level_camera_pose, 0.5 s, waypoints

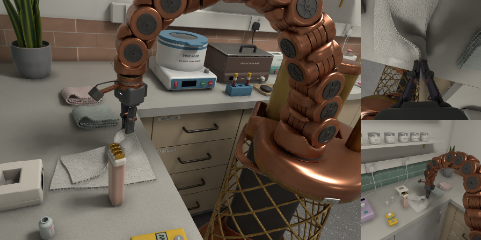R -96 395 621, 0 100 0, -68 0 73, 4. Camera 472, 6 49 87, 99 -13 0
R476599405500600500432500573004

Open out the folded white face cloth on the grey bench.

R470600412500600500490500599006
